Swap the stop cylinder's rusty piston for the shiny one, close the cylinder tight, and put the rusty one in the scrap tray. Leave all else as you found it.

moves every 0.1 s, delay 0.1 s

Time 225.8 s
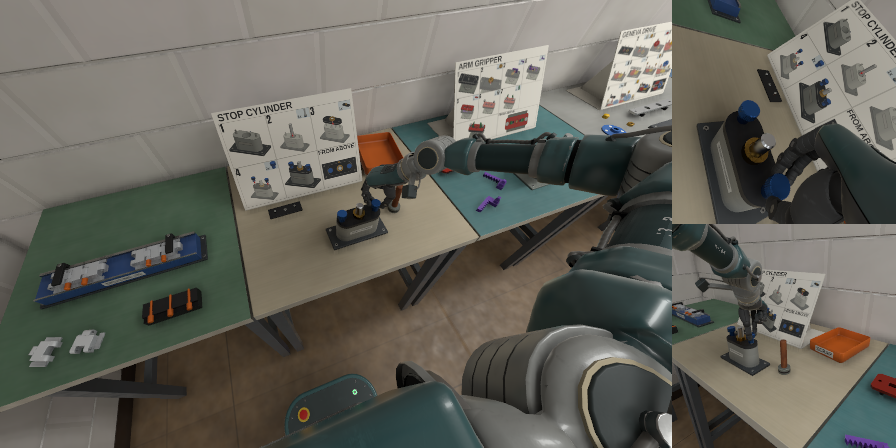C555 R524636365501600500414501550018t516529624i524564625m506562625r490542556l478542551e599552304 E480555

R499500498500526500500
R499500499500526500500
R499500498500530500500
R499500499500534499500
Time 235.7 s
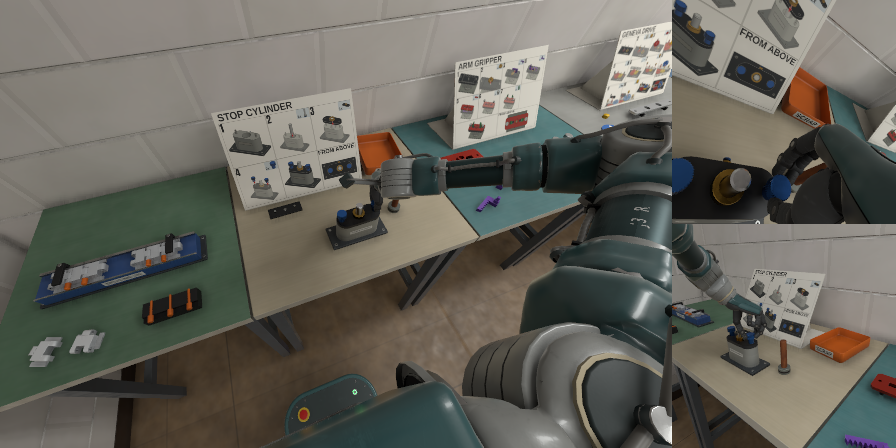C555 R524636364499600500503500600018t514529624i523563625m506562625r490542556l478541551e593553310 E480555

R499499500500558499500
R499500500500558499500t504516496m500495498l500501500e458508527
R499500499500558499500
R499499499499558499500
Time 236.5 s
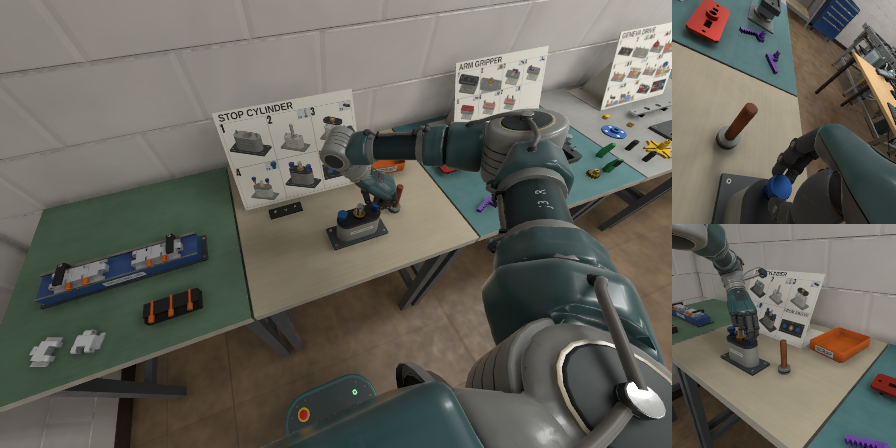C555 R524637365500600501599500488018t513530624i523564625m506563625r490543556l478542551e565561327 E480555

hold
hold
R500498499499497500500t504512497i499494498
R500497499499493500500t502505499i500498499m500498499
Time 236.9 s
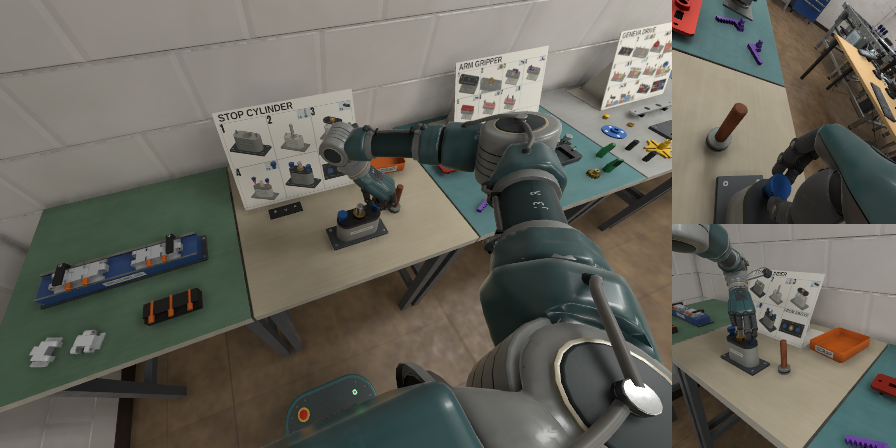C555 R524637364500600501598500481018t514530624i524564625m506563625r490543556l478542551e564563327 E480555

R500494499499488500500t500499500i500501500m500501500
R500492499500481500500i500501500m500502500
R500493499500466500500t499499500i500502500m500502500e516486495
R500497498499451500500t499498500i500503500m500502500e524484491
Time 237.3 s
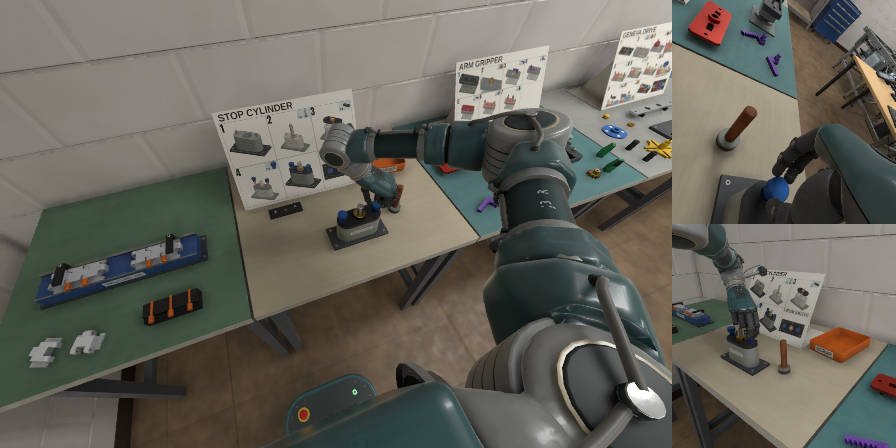C555 R525635364500600500600500497021t514528624i524564625m505565625r490543556l478542551e566561326 E480555

R500499498499444500500t500495500i500505500m500505500r500499501l500500501
R500500498500443500500t500494500r500498503l500498504
R500500499500443501500t501496500i500503500r500496505l500499503e540492476
R500499499500442501500m501502500r500498506l501498505
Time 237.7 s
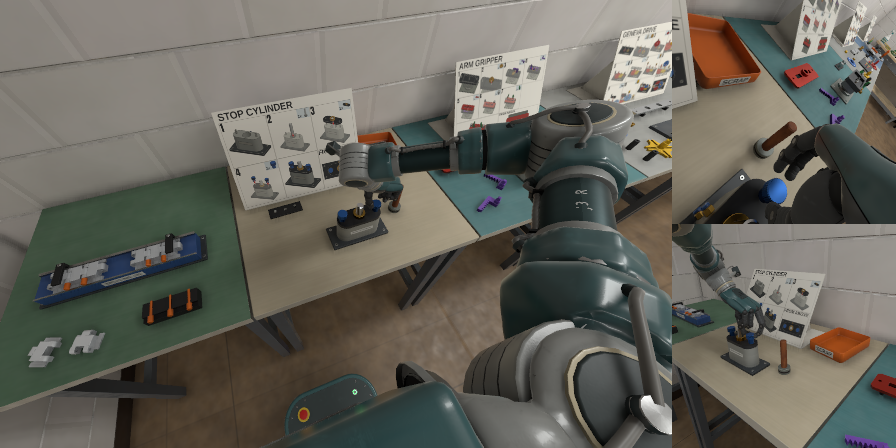C555 R525634364500600500570500571032t514523624i524570625m506570625r490542558l478541553e577555321 E480555

R500499499500442500500r500500504l500500503e542492468
R500500498500443500500r500500502l500500503
R499500499500444501500r500500502l500500502
R500500499500447501500r500500502
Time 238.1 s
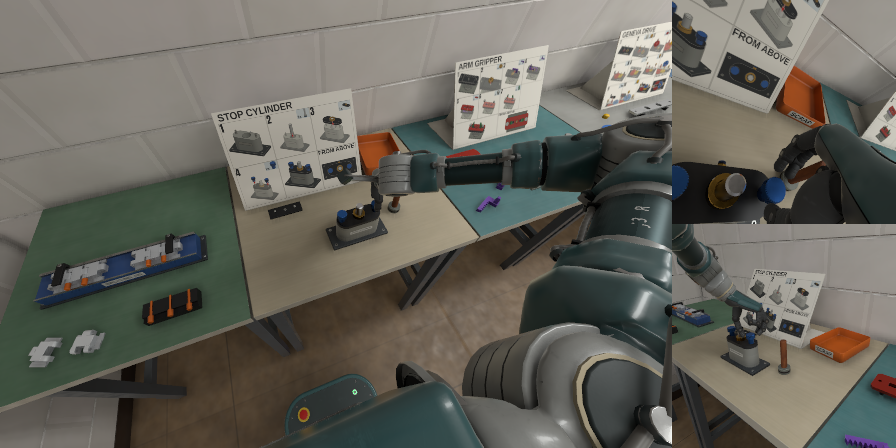C555 R524634364501600499507501600033t514522624i524570625m506571625r490540563l478540557e593553310 E480555

R500499500500456501500r500500502
R500499500500466501500r500500502l501500501
R499499500500472501500
R500499499500474501500
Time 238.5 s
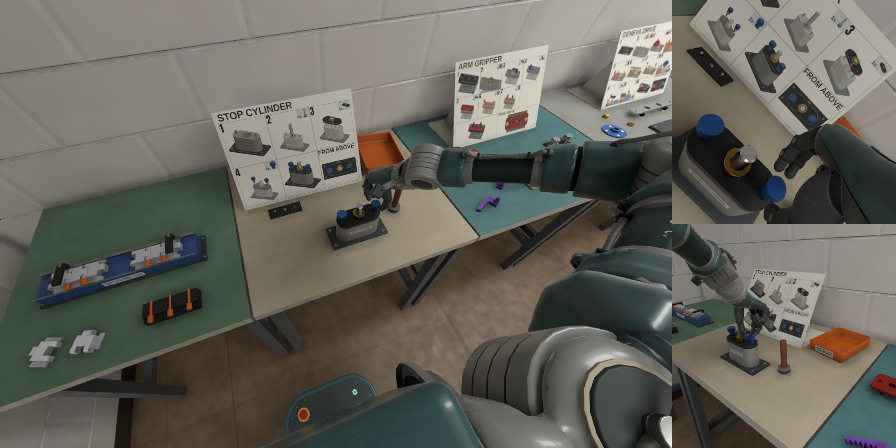C555 R524635364501600500443501582034t514522624i524570625m506571625r490540565l478540559e600552302 E480555

R500499499500474501500l500499501
R500499499500474500500
R499500499500474500500
R498499499500473500500
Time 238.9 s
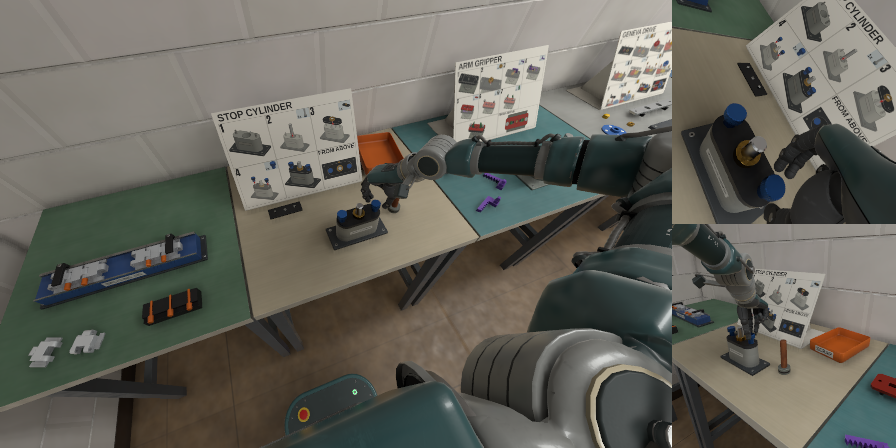C555 R524634365500600500420500560034t514522624i524570625m506571625r490540566l479539560e600550302 E480555

R499499498500472500500
R499499498500466500500
R499499498500460501500
R498499498499454501500
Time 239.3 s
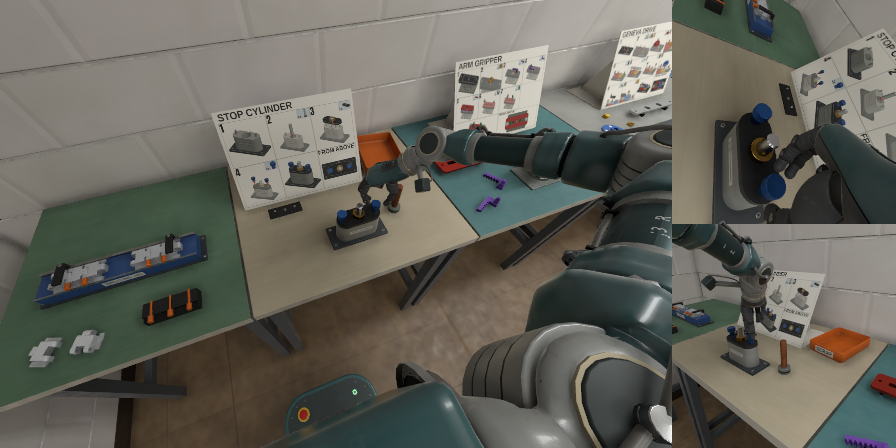C555 R524635365501600500403501524034t514522624i524570625m506571625r490540566l478539560e597553305 E480555

R498499498499448501500
R498499498500444501500
R499500498500442500500
R499500497500442499500e454506529
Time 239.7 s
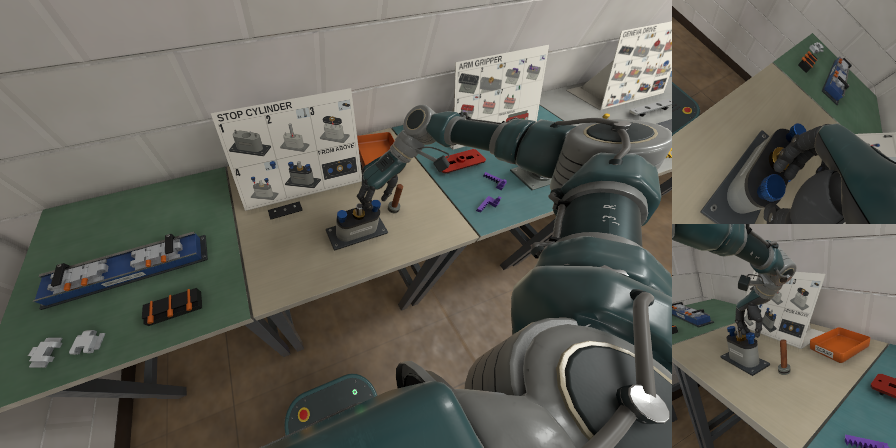C555 R524634365499600500415499448032t514522624i524570625m506569624r490540566l478539560e586558315 E480555

R499500497500442499500m500503501
R499499498500442499500m500502501e454500523
R500499498500442499500
R500499499500441499500e464494514
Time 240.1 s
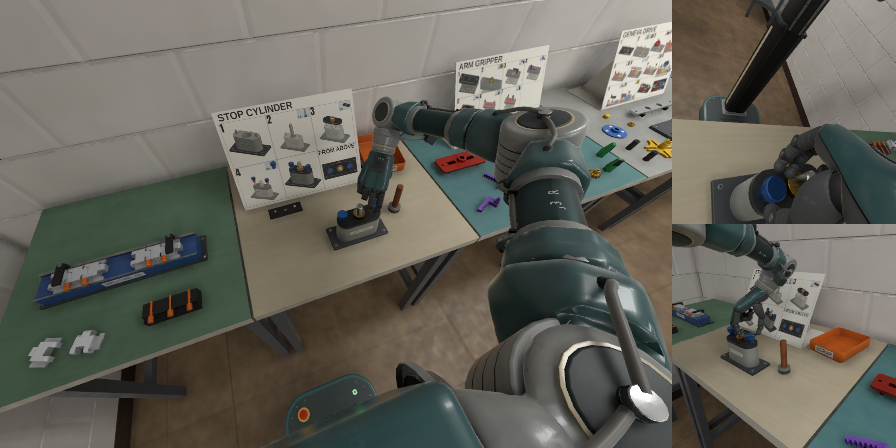C555 R524634364499600500479499402034t514522624i524570625m506571625r490540566l478539560e569560325 E480555

R501499499501442499500
R500501500501448499500
R500505499501462499500
R500507499501477498500
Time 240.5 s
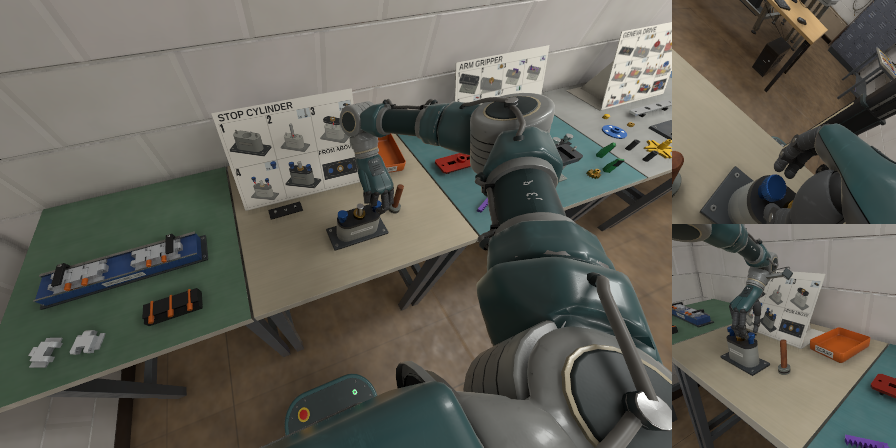C555 R524635364499600499551500414034t514522624i524570625m506572626r490540566l478539560e559558329 E480555

R500504499501490499500
R499501499
hold
hold
Rt501505500i500497500m500494499
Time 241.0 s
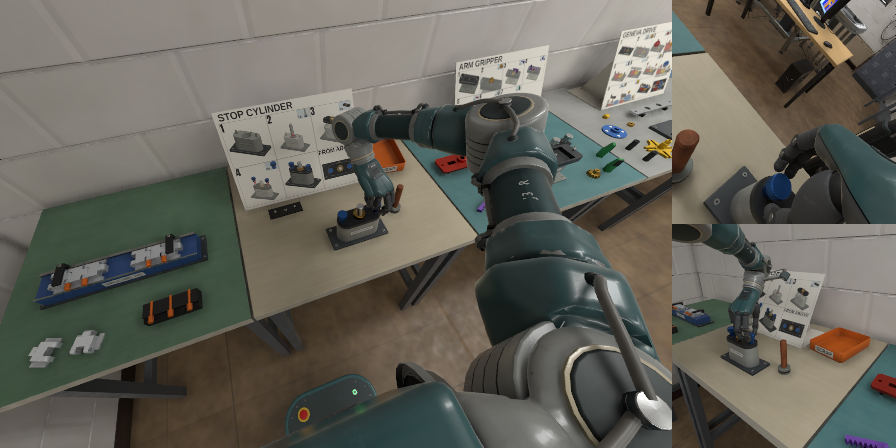C555 R524637364500600500563500422034t514522624i524570625m506572626r490540566l478539560e558558329 E480555

hold
Ri500497501m500495500
Rt500504500i500497500m500496500
Ri500496500m500496500
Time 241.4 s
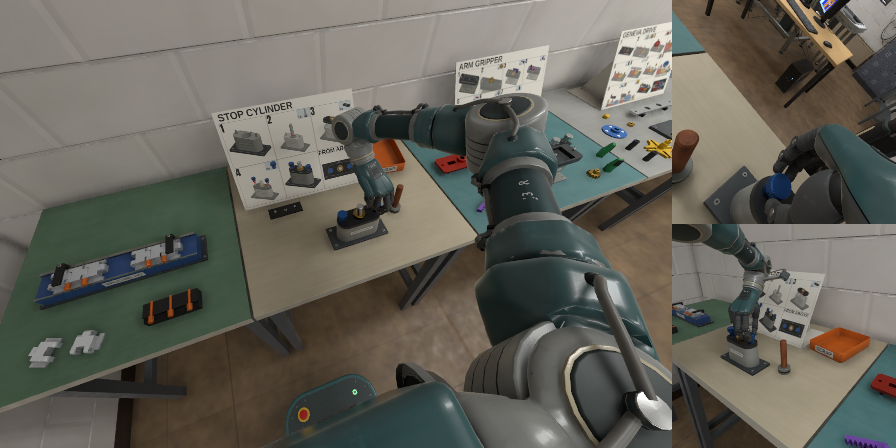C555 R524637364500600500563500422025t515527624i524568625m506566625r490540566l478539560e558558329 E480555

Rt500503500i500494500m500495500
Rt500499500i500498500m500501500
Rt500505499m500497499r500500499l500500499
Rt501512496i499496498m500495497r500500497l501500497
Rt501512497
R500499499500510500500t501511497i499494498m499493497r500500497l501501497e498501501
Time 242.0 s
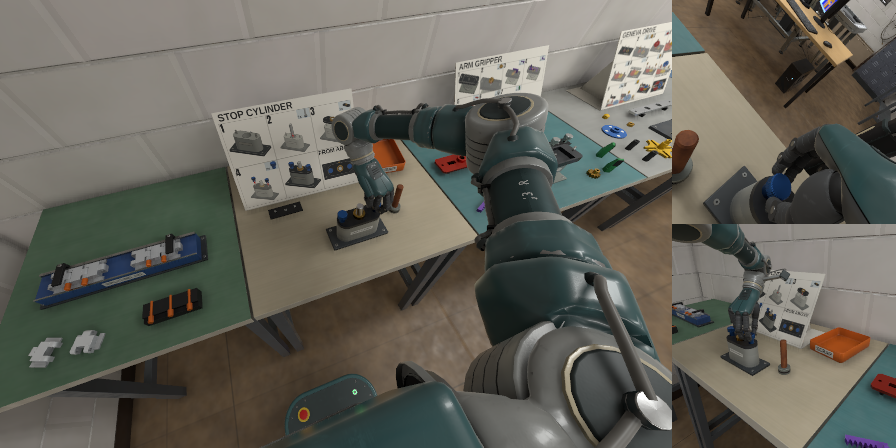C555 R524637364500600500562500422020t515529624i524565625m507564625r490540565l479539559e558558329 E480555

R500499498500530500500m499493498r500500497l501501497
R500499498500548500500r500500497e509509497
R500499498500556500500r500500497l500500498
R499499499500557500500t501512497r500500497l500500498e523506491
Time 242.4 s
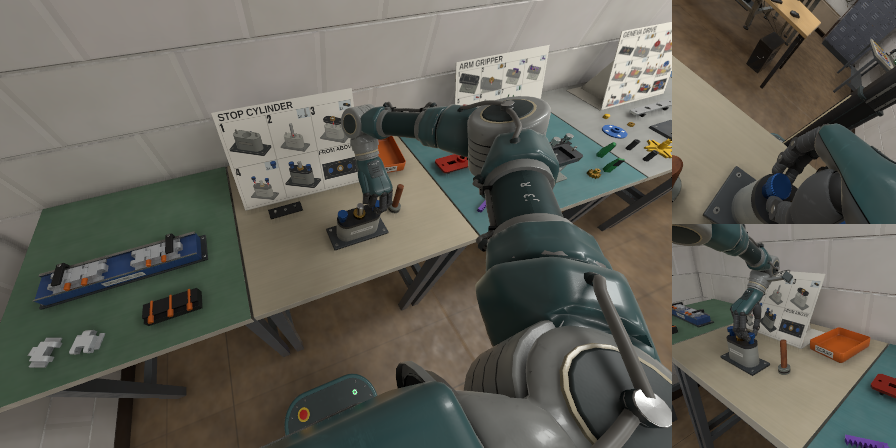C555 R524637364500600500531500405019t515530624i524564625m506563625r490540561l479540555e560559328 E480555

R499499498500557500500t501514496i499493498l500500498
R499499498500557499500t502515496m500492497r500501498l500501498e535500485
R500499498500557500500
R500499498501557500500t502516495i499492498r499501499l500501499
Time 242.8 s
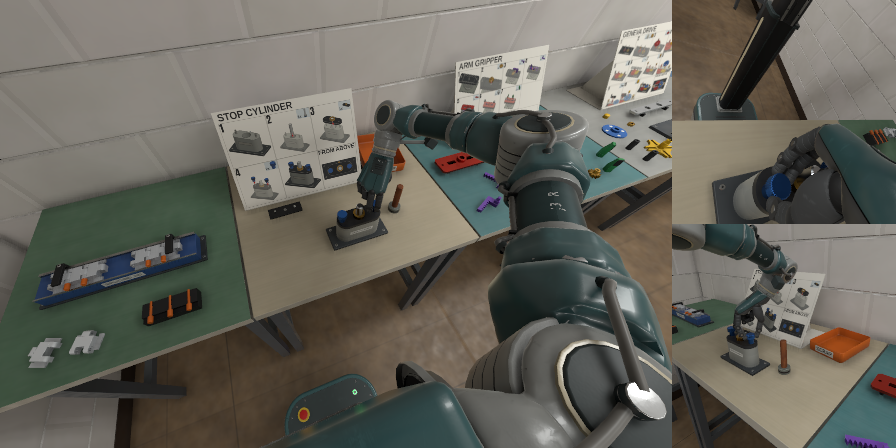C555 R524637364500600500453500412019t515530624i524564625m506563625r491540558l479540552e571560323 E480555

R500499498501557500500r499501499l500501499e544495471
R499500499501557499500
R498501500500557499500
R499500499501553500500t502513496i498494498m500493497r500501499e529488474
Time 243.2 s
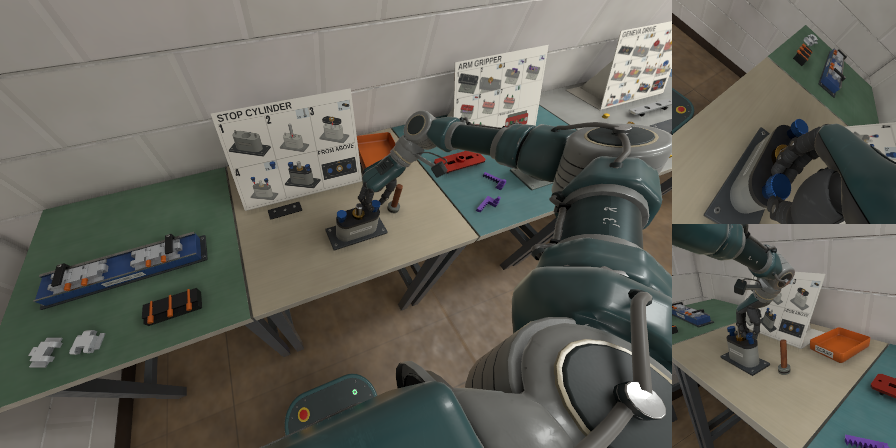C555 R524637364500600500407500462019t514530624i524564625m506564626r490541557l478541551e588558313 E480555

R499500499501543500500t502512497i498495499m500494498
R499500499501535500500t502514496i498494498r500502499
R499500500500532499500t502512497i499495499
R499500499500530500500t501514496i499494498
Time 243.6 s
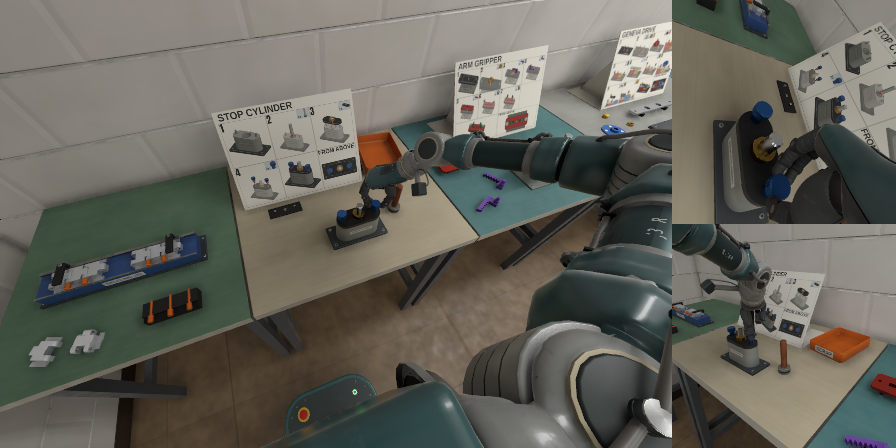C555 R524637365500600500406500533019t516529624i523564625m506563625r490542556l478542551e598554305 E480555

R499500499500528500500t501516495i499493498m500494497
R499500499501526500500t501517495m500494497
R499500499500526499500e499496500
R499500499500528500500
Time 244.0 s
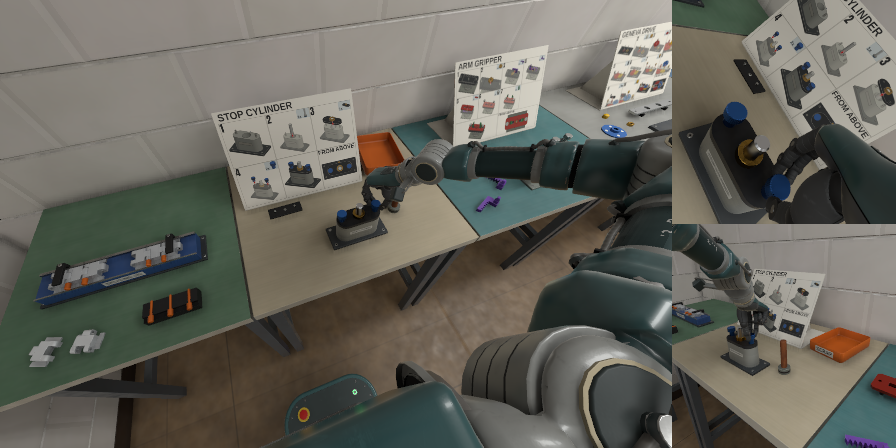C555 R524637364500600500426500567019t515529624i524563625m506562625r490543556l478542551e600552303 E480555

R499500500500533500500
R499500500501537500500e495506506
R499500500501541499500
R499500500501548499500
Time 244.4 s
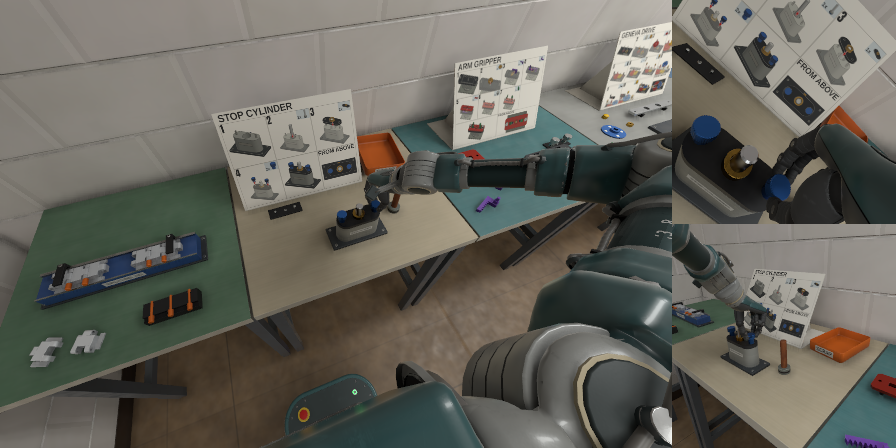C555 R524637364499600499461501592019t515529624i524563625m507563625r490543556l478542551e598553304 E480555

R499500500501555499500e470506529
R499500500500558499500
R499500501500558499500
R499500500500558499500e458509529
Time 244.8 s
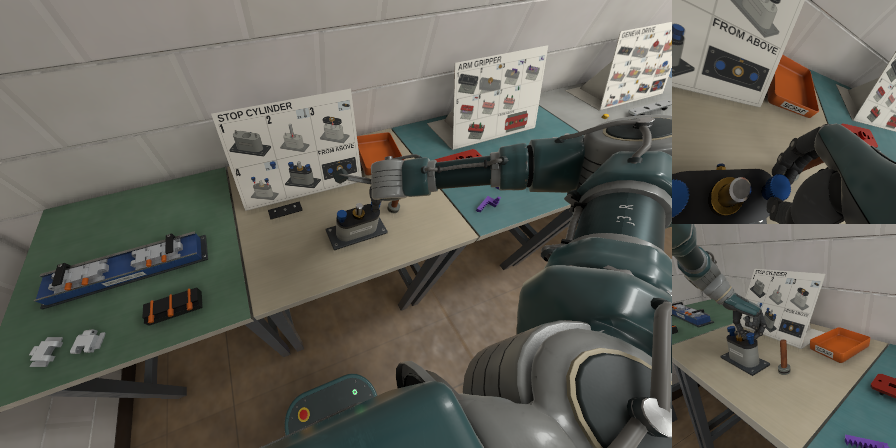C555 R524637364499600500530500595019t514529624i524563625m507563625r490543556l478542551e588555314 E480555

R499500500500558499500
R499500500499558499500t505517495
R499500499499558499500e466512516
R499500499499558499500t507518495m499492498
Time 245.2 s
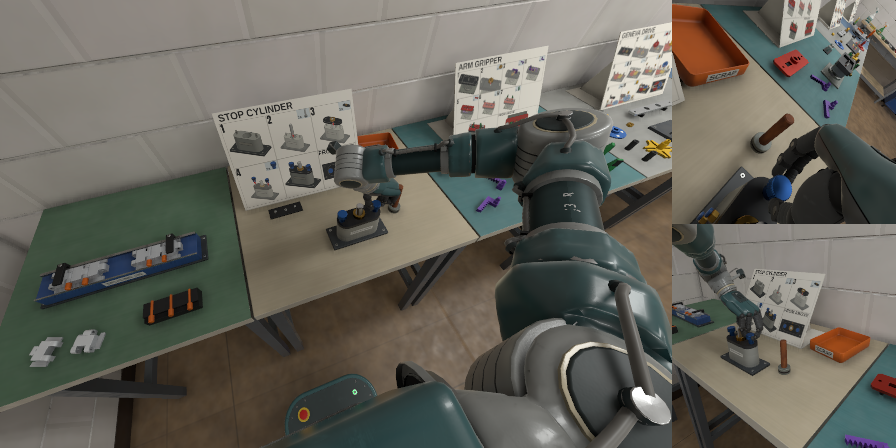C555 R524637365499600501589501545019t512529624i523562625m507563625r490543556l478542551e573560324 E480555

R499500499499549499500
R499500498499529499500
hold
hold
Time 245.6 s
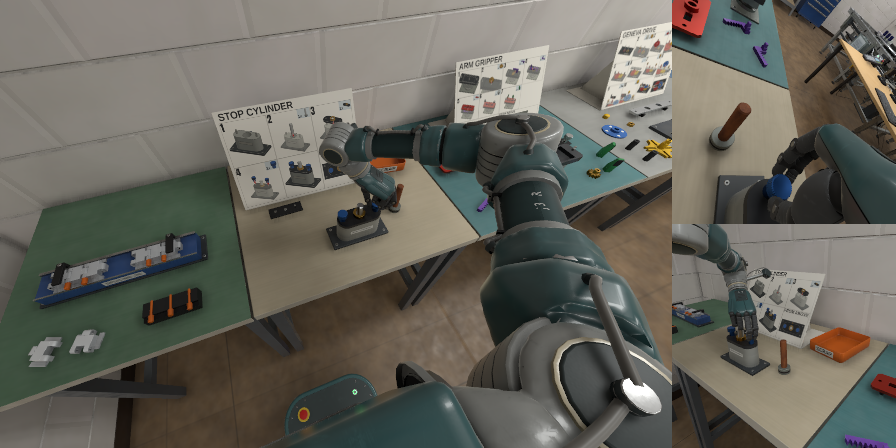C555 R524636365500600500599500485018t513530624i523563625m506564625r490543556l478542551e564563327 E480555

R500498499499498501500t504514496i499494498m500493497
R500496499499494501500t501506499i500497499m500497499
R500494499500488500500t499500500i500501500m500501500
R500492499500480500500t499499500
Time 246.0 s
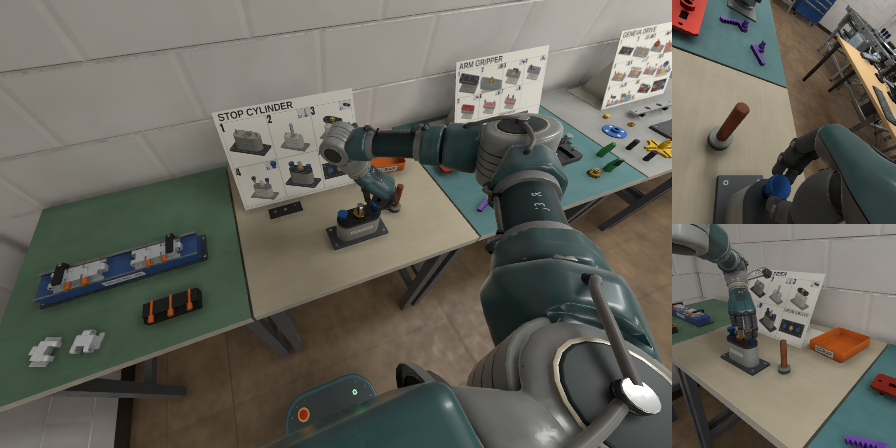C555 R524636364500600500599500485019t515530624i524564625m506563625r490543556l478542551e564563327 E480555

R500493499500465500500t500499500i500502500m500502500e515488495
R500496499499452500500t500498500i500503500m500502500e523486491
R500499498499444500500t500496500i500505500m500505500e531486486
R500500498500443500500t500495500i500505500m500505500r500499502l500500503
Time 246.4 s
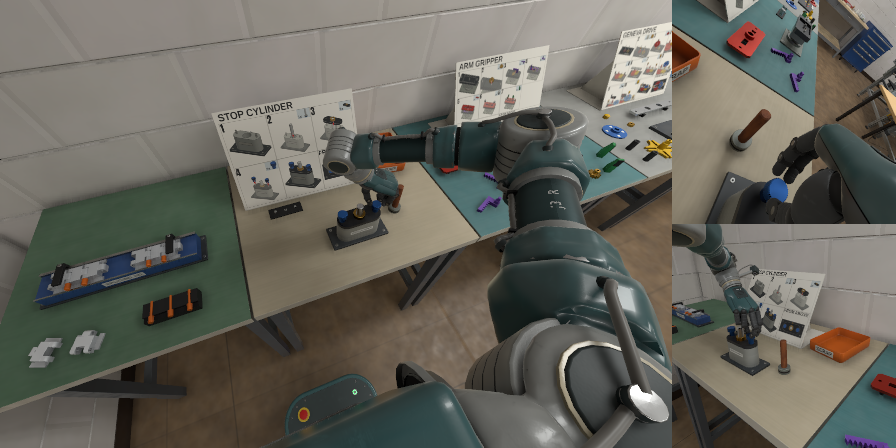C555 R525634365500600500596500529023t514528624i524566625m506566626r490543556l478542551e571559324 E480555

R500500498500442500500r500498506l500499503
R500499498500442500500t501498500m501502500r500498504l501498506e543490471
R500499499500442501500r500498506l500499504
R500499499500443501500r500499505l500500503
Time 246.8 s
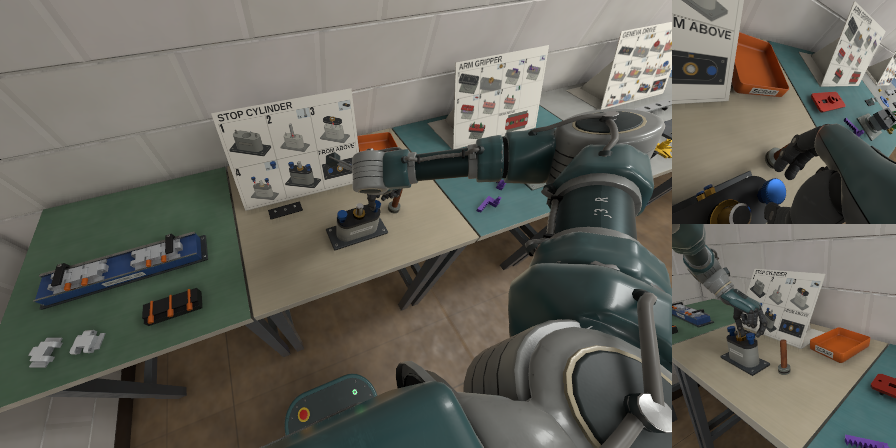C555 R524635364501600500545500589032t514523624i524571625m506571626r490541560l478541555e585555316 E480555

R500500499500445501500l500500502
R500500498500447501500
R500500499500455501500r500500501
R500499500500465501500l500499501
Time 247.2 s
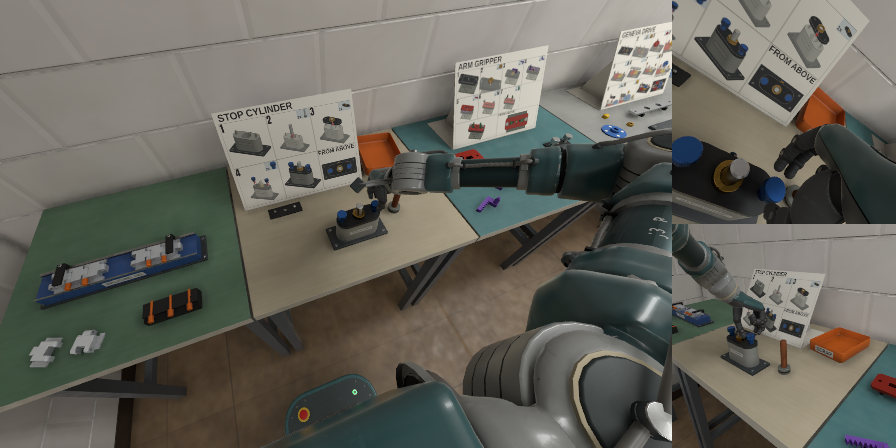C555 R524635364501600499469501595033t515523624i524571625m507571626r490540565l478540558e598554304 E480555

R500499500500471501500
R499499500500473501500
R500500499500473500500l501500501
R500499499500474500500
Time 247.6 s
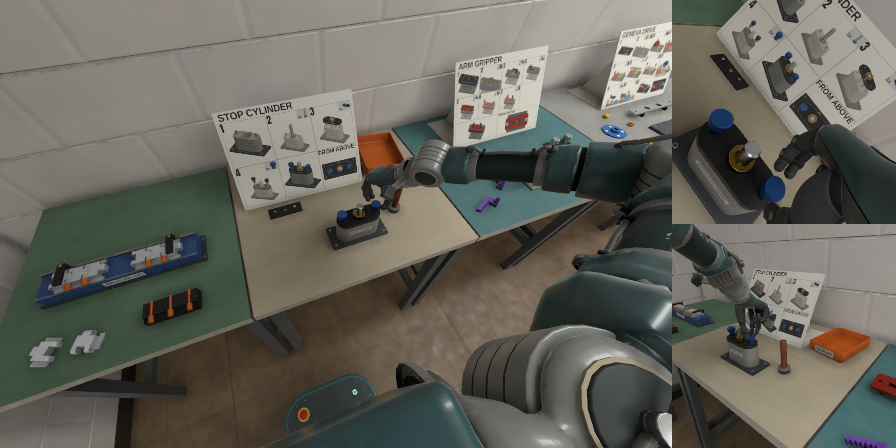C555 R524635364500600500431500572033t515523624i524571625m507571626r490540566l478539559e600552302 E480555

R499499499500474500500
R499499498500473501500
R499500498500471501500
R499500498500465500500
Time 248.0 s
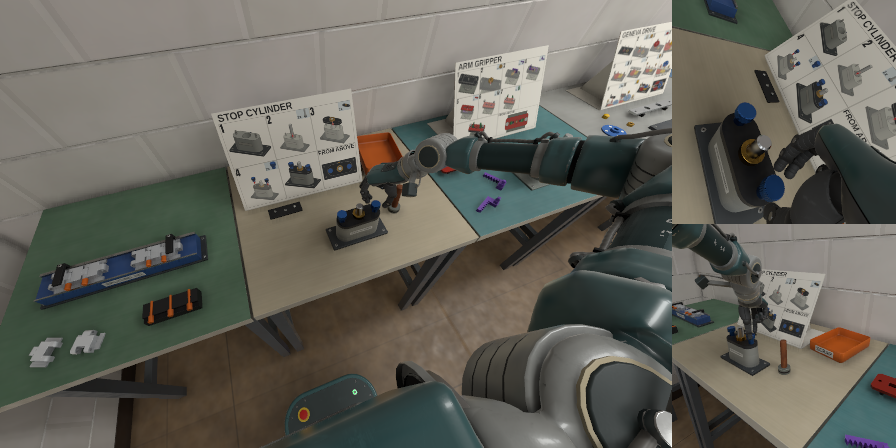C555 R524635365501600500412501547033t515523624i524571625m507571626r490540566l479539560e599553303 E480555

R498499498500459500500
R498499498500452501500
R498499498500447501500e466509531
R498499498500443500500
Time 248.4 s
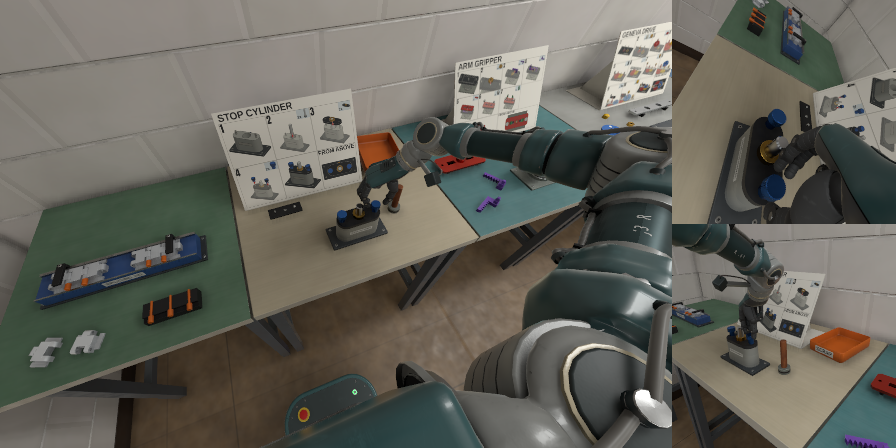C555 R524635365500600500401500489033t515523624i524571625m507571626r490540566l479539560e593557310 E480555

R499498499500442500500
R499500497499442499500m500502500e451506531
R499500497500442499500
R499499498500442499500
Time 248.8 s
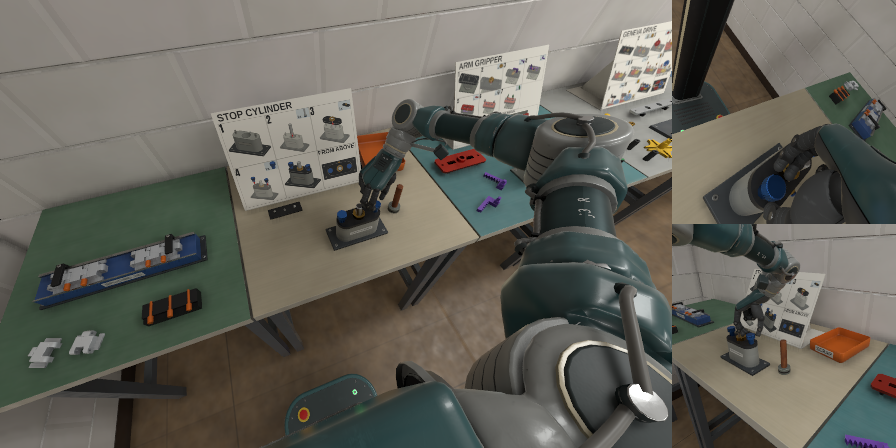C555 R524634364499600500438499422032t515523624i524571625m506570625r490540566l479539560e576559321 E480555

R500500498500442499500e460499517
R501500499500442499500
R501499499501442499500e475492509
R500502499501451499500
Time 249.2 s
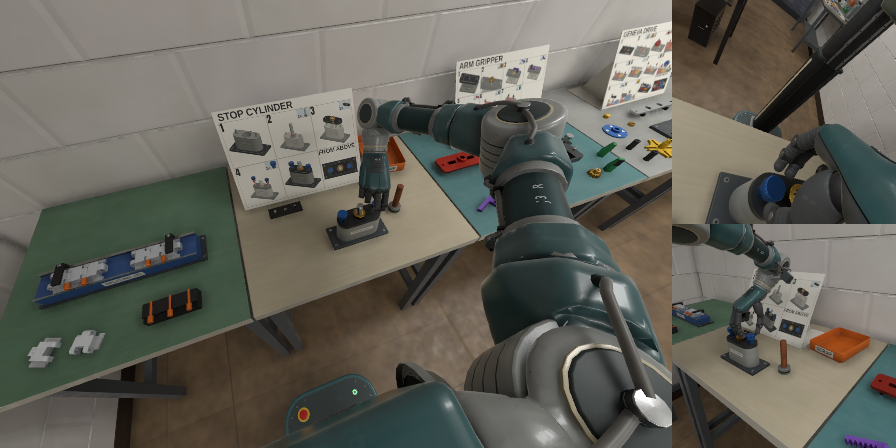C555 R524634364498600499513500401033t515523624i524571625m506571625r490540566l479539560e562558328 E480555

R499506499501464499500
R500507499501480499500
R500504499501491499500
hold
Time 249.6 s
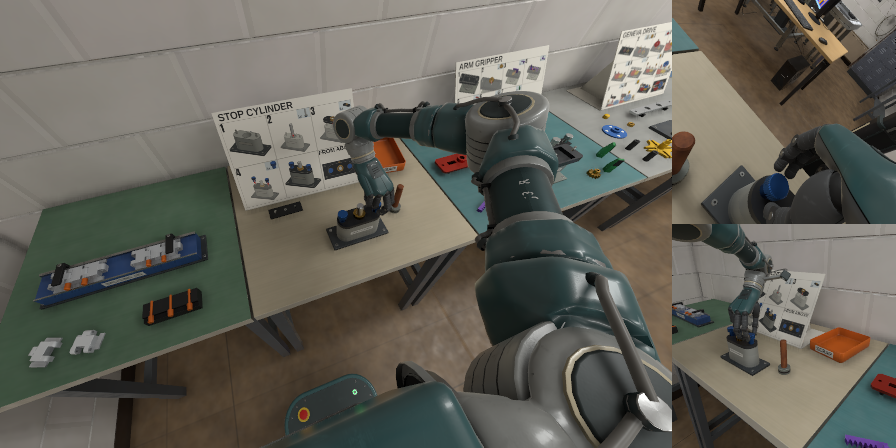C555 R524636364499600499562500421033t515523624i524571625m506571625r490540566l479539560e558557329 E480555

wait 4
R500499499
hold
hold
Rt500501500i500501500m500499500
Rt500505500i500496500m500495500
hold
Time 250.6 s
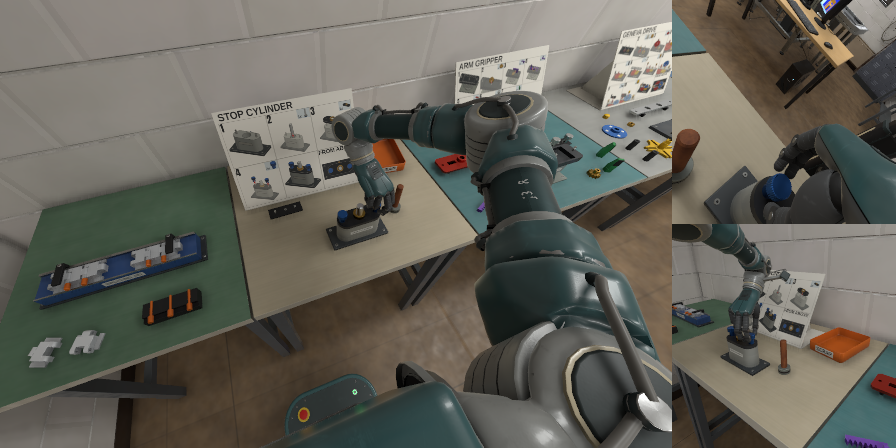C555 R524637364500600500563500422033t515523624i524571625m506571625r490540566l479539560e557557329 E480555

Rt500505500m500495500
Rt500504500i500496500m500495500
Rt500504500i500496500m500495500
Rt500499500i500496500m500499500
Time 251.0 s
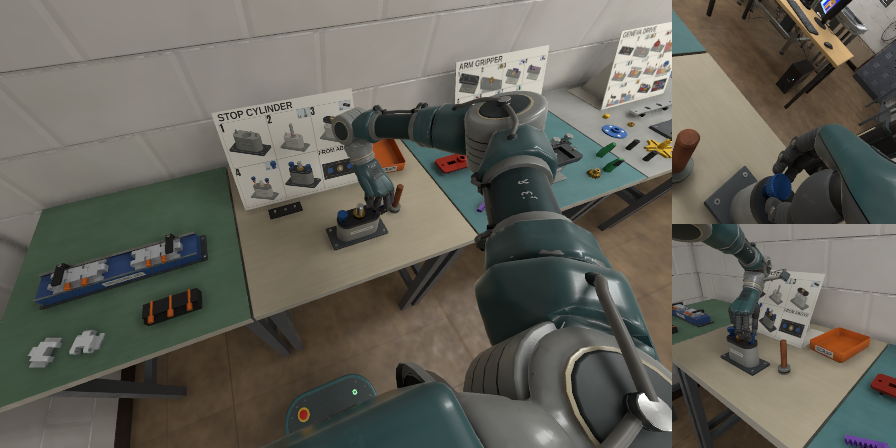C555 R524637364500600500563500422022t515529625i524566625m506565626r490540566l479539560e558557329 E480555

R499499498500515500500t500502499i500501500m500498499e498502501
R499499499500537500500t501509498i499498499m500496498r500500499l500500499
R500500499500553500500t501516495i499495498m500493497r500500497l500500497
R501500499500558499500t502517495i499491498m500491497e519509493
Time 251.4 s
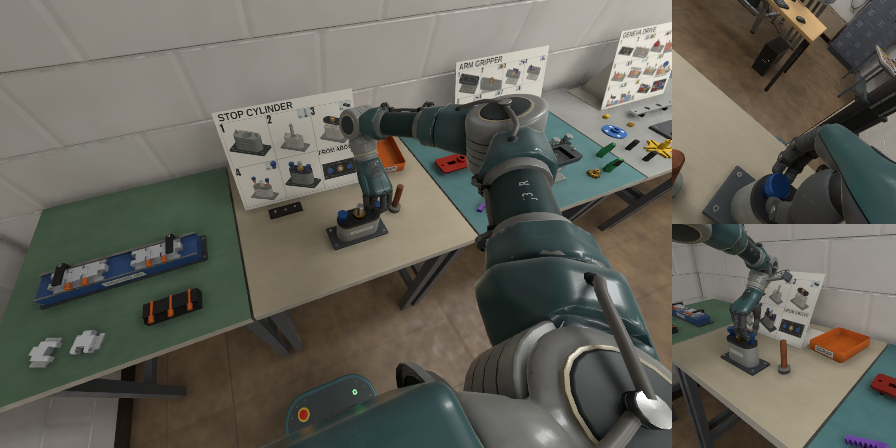C555 R524637364500600500535500406020t515530624i524566625m506564625r490540565l479539559e558558329 E480555

R501499498500559499500r500500497l501500497
R500499498500560500500r500500497l501501498e535503486
R500500498501560500500l501501498
R500500498501560500500t503516495m499492497r500500497l500500498e546497475
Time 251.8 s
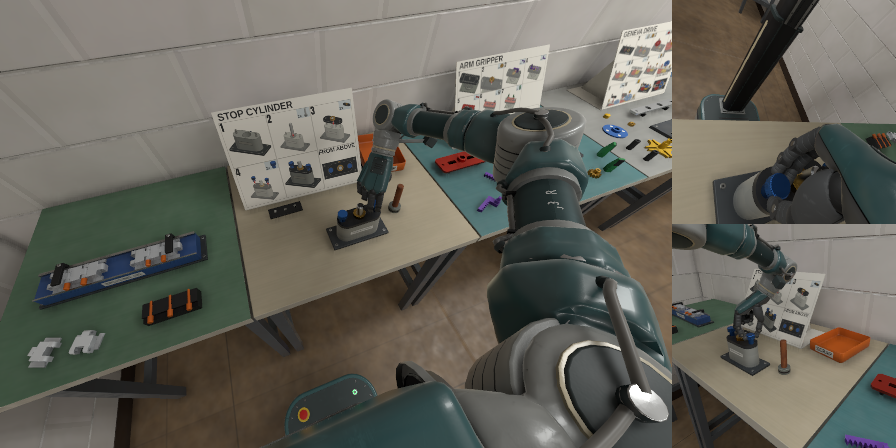C555 R524636364500600500455500411018t514530624i524564625m507563625r490540561l479540556e569560325 E480555

R500500498501560500500l500500498
R500500498501560500500r500501497l500500498
R499501499500559500500e539492469
R499500499500556499500t504516495r500501498l500501498
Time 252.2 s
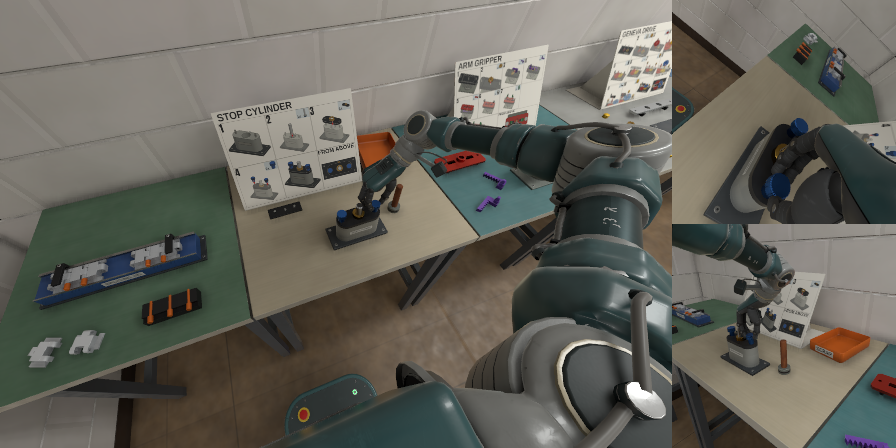C555 R524637365500600500404500472018t514531624i524564625m506563625r490540559l479540553e587559314 E480555

R499500498501550499500e524485478
R499500498501540500500
R499500498501531500500i498492497m500493497r499501499l500501499
R499500499501527500500t503514496i498493498m500495498
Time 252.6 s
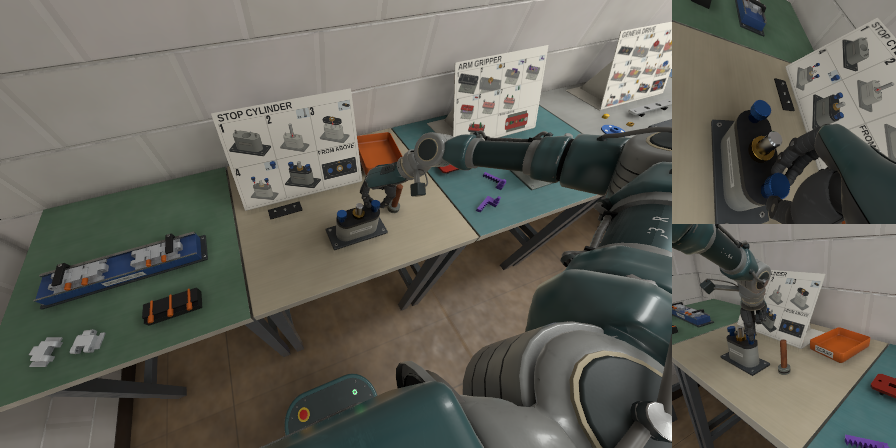C555 R524637365500600499406500535018t515530624i524564625m506562625r490541557l478541552e597554306 E480555

R499500499501527500500t503515496m500494498
R499500499500527500500t502516495i498492498r500502499
R499500499500527500500
R499500499500527499500t502517495
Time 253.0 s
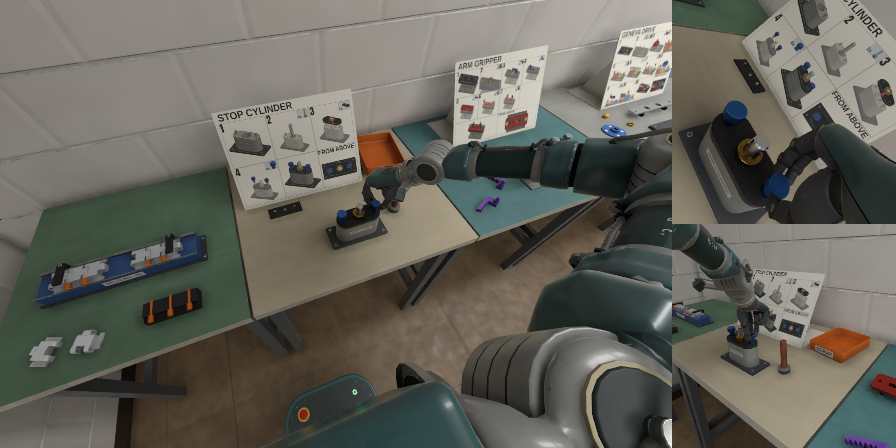C555 R524637365500600500425500567018t516530624i524564625m506562625r490543556l478542551e599551303 E480555

R499500499500528499500
R499500499500532499500
R499500500501539500500
R498500500501545500500
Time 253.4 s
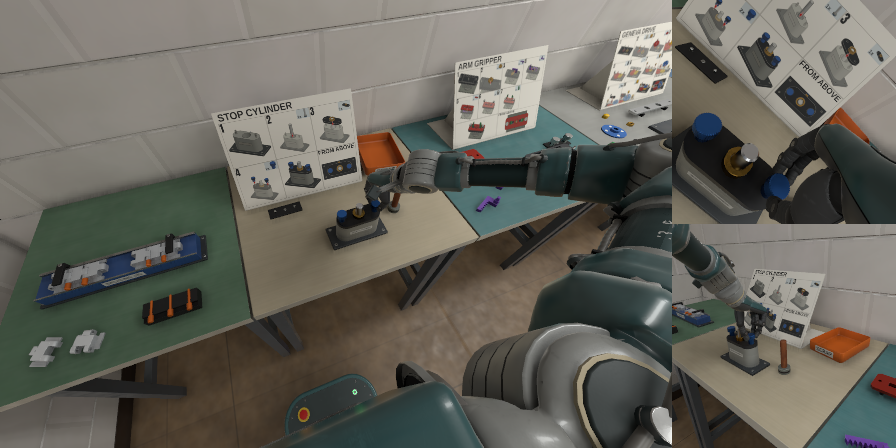C555 R524637364500600499458501591018t515530624i523564625m506562625r490543556l478542551e599553303 E480555

R498500500501552499500
R498500500500557499500e467509531
R499500501500560499500
R499500501500560499500e458508532
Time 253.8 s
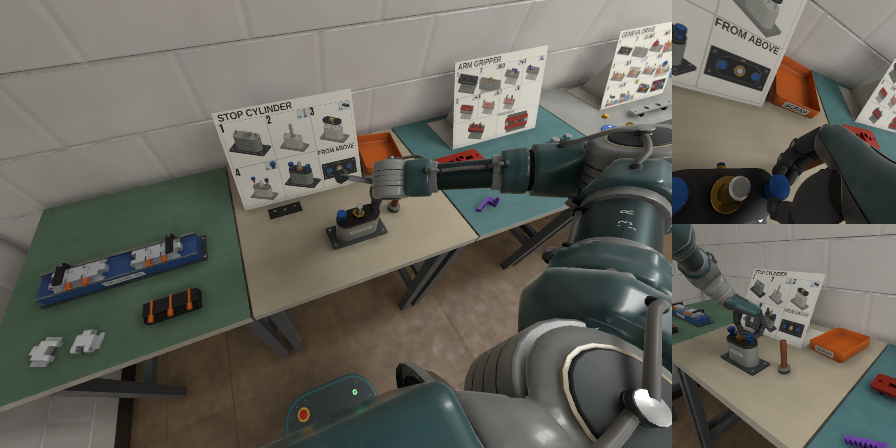C555 R524637364499600500529501596018t514530624i523564625m506562625r490543556l478542551e591557312 E480555

R499500500500560498500
R499500500500556498500
R499500499500537499500t509518495i499495498
R500500498499516499500
